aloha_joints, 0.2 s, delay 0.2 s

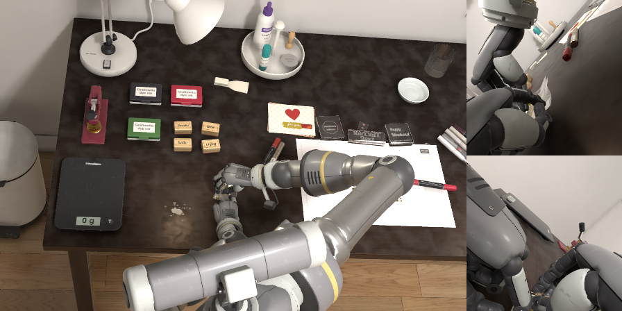R joints 123 95 -141 108 18 13 47, 518 -383 785, 32 20 -93, 78 51 37, 0, tips 13 33 103, 17 45 105, 3 46 104, -11 42 103, -23 42 92. L joints 60 -18 -90 76 -14 -60 58, 464 -353 750, 30 -19 -93, -65 67 -35, 0, tips 27 -65 80, 24 -92 102, 5 -33 54, -8 -32 50, -18 -32 46. Torso joints 167. Camera -20 426 2360, 31 -48 -82, -72 -68 12
[1.049, -0.314, -1.573, 1.319, -0.238, -1.039, 1.021, 0.00, 0.027, -0.065, 0.080, 0.024, -0.092, 0.102, 0.005, -0.033, 0.054, -0.008, -0.032, 0.050, -0.018, -0.032, 0.046, 2.151, 1.653, -2.468, 1.886, 0.318, 0.234, 0.824, 0.00, 0.013, 0.033, 0.103, 0.017, 0.045, 0.105, 0.003, 0.046, 0.104, -0.011, 0.042, 0.103, -0.023, 0.042, 0.092, 0.167]

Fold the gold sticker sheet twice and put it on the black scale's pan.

[1.049, -0.317, -1.573, 1.310, -0.230, -1.039, 1.016, 0.00, 0.027, -0.066, 0.079, 0.024, -0.087, 0.104, 0.004, -0.033, 0.054, -0.008, -0.032, 0.049, -0.019, -0.031, 0.046, 2.131, 1.645, -2.455, 1.882, 0.351, 0.237, 0.795, 0.00, 0.014, 0.040, 0.100, 0.017, 0.040, 0.103, 0.003, 0.044, 0.104, -0.011, 0.041, 0.102, -0.023, 0.042, 0.092, 0.167]
